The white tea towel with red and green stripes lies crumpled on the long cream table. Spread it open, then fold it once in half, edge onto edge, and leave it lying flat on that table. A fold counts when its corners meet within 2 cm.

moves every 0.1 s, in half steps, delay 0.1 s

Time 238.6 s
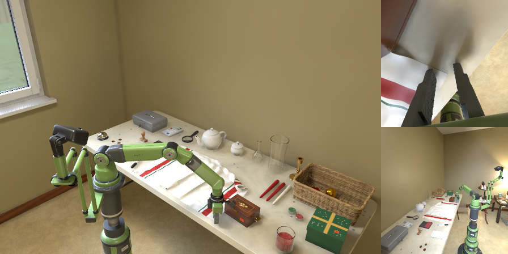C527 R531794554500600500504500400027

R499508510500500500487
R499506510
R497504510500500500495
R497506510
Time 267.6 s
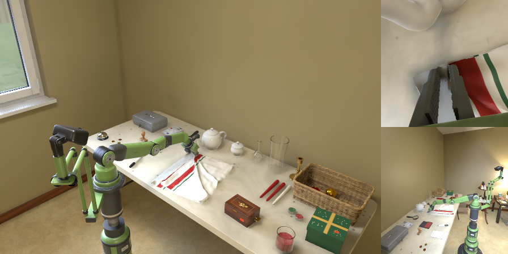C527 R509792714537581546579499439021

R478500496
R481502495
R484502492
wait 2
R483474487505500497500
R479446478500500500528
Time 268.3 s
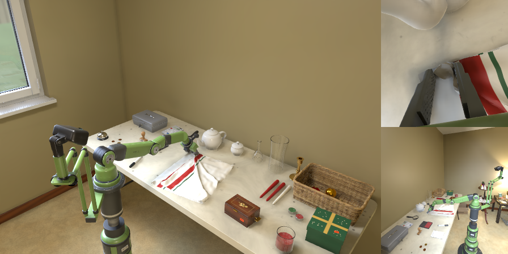C527 R508792715536581546579499439032

R469422461495496503500
R458420437488494507500
R448414422482492512500
R442420413478490515500
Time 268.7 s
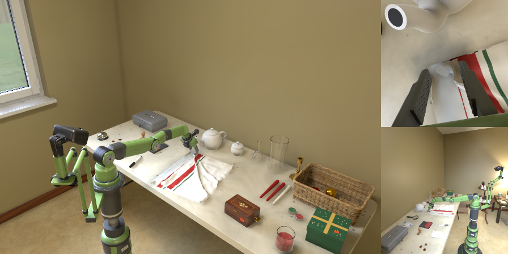C527 R505782711528589537580499440059

R442428406475490516500
R442434404473490516500
R441436402473490518500
R440440398470488519520
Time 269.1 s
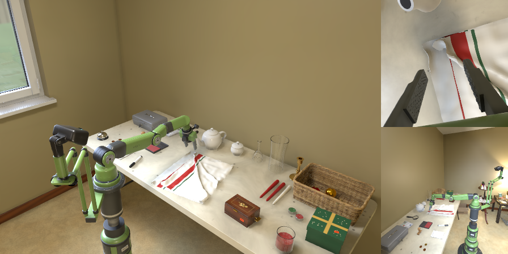C527 R499772700514597520583499445060

R432442381471486517500
R432454379480486511500
R428472372491482504500
R418470346498476499500
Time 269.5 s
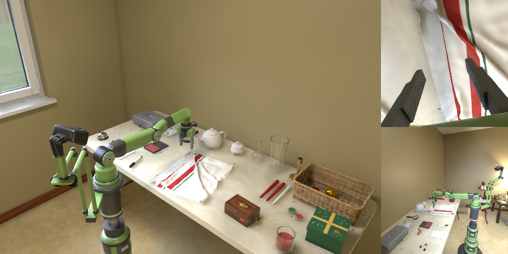C527 R491764687499600500587500451079

R400468315501470498500
R379464274501462496500
R366462254510458492500
R349462231518454488500
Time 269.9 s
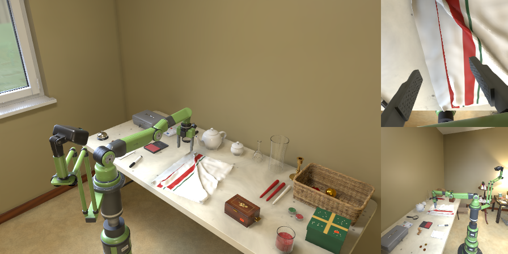C527 R490763681495600492589501454080

R328458191520446489500
R308454150520438489500
R288450108520430489500
R266446067520420489500
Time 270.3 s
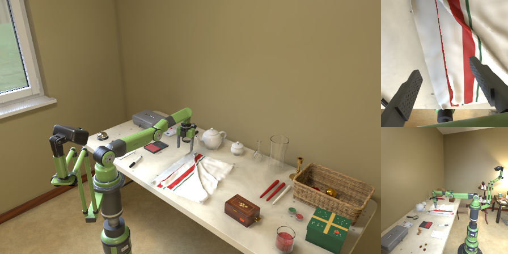C527 R489763678492599488590502457080

R252446049531418485500
R238444039540418481500
R235444032540416481500
R235442032
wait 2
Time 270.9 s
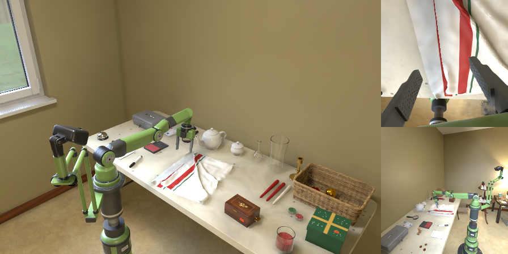C527 R488763674489598484591503459080

R500500500500500500500
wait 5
R502500499
R503498497500498500500
R505498495498496499500
R508498494498494499500
R511496490498494499500
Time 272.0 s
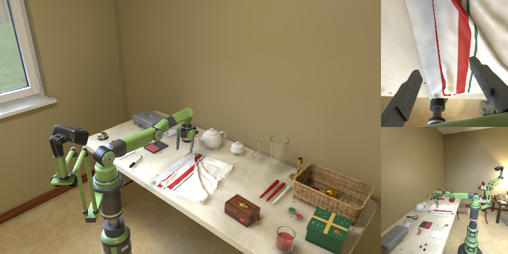C527 R489762673490598483592503461080

R513494489498494499500
R516494488498492499500
R515494483498490499500
R515494481500488500500
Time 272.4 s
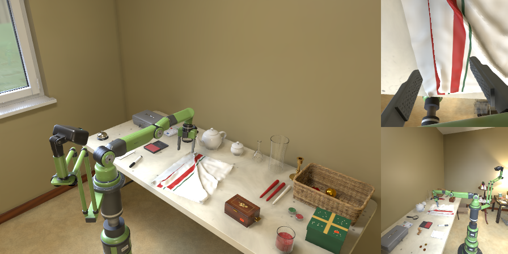C527 R491761671491598481594502466080

R514492479500488500500
R511494474500488500500
R508494471501488498500
R502494468502488499500
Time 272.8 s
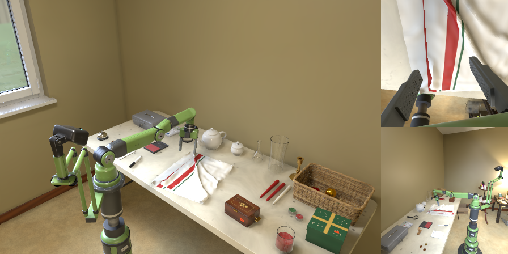C527 R494760667491597479596503473080

R497494464505486497500
R490494458509486496500
R484494452512486493500
R477492438515484491500
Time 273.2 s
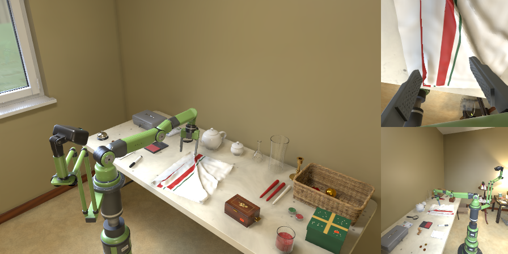C527 R495759664490597477598505478080

R467490419517480492500
R456488400520476493500
R440486381523472491500
R425484361527470493500
R408482339529468491500
R390480318531466492500
R369478298536464491500
R349478279538464489500
R329476259540464490500
R310474240542462488500
R289474222545462487500
R271472205547462485500
R255470188550462484500
R239470176
R224468163552462483500
R212468152
R204468144555462481500
R196468137
R192468135
R191466132
R189466132
hold
hold
R192466136
R195464139
R197464142
hold
hold
R500500500500500500500
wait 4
R501500502
R503500505
hold
hold
